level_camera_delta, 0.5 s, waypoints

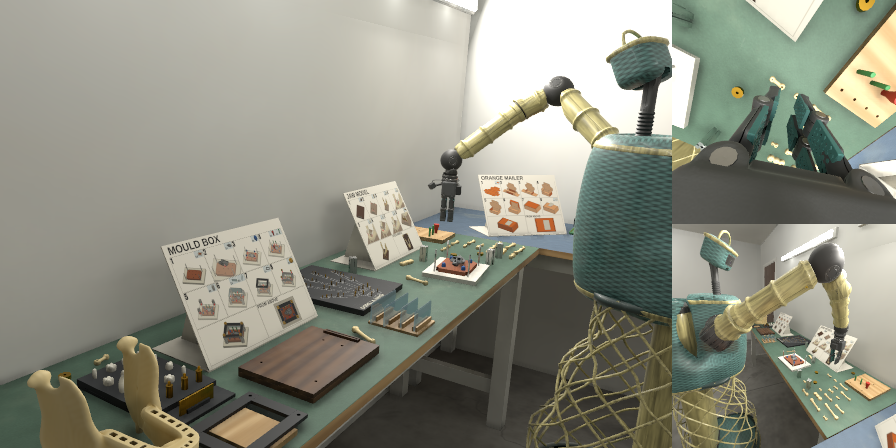R 476 485 2334, 0 100 -1, 24 1 97, 21. Base. Camera 1487, 1 22 97, 100 -4 0

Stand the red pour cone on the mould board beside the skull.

R501500620501520500500 B500500500
